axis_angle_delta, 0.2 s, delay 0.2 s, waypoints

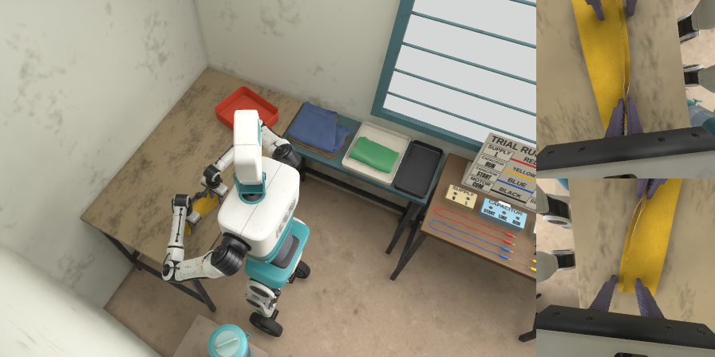R 381 -122 815, 8 -1 -100, 99 -13 8, 44. L 414 57 815, 4 -1 -100, -99 14 -4, 6. Base. Camera -357 589 2596, 27 -45 -85, -89 -46 -4

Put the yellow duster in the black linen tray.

right position: 0.4 0.0 -0.2; rotation: -0.38 0.92 -0.09 0.5; gripper: 3.0
left position: -0.1 0.0 0.0; rotation: 0.11 -0.99 0.08 0.7; gripper: 0.7
base: -0.1 0.0 0.0
